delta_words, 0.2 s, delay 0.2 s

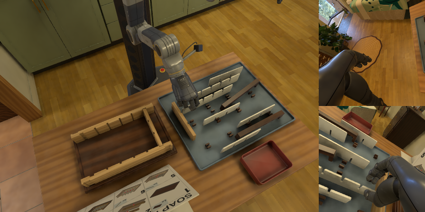R 87 683 418, 14 99 -1, 39 -6 -92, 19, tips 14 30 124, 23 64 125, 6 64 125, -10 40 65, -22 40 59. L 393 493 788, 0 100 0, -83 0 55, 96, tips 15 12 123, 21 -106 124, 4 -106 125, -13 -107 122, -28 -104 102. Base. Camera 759, -4 86 51, 100 5 0

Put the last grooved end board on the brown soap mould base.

R left 3 up 36 near 4 cw 9 tipleft 1 open 1t500500500i500500500m500500500r500500500l501499501 L right 0 tipaway 0 B500500500
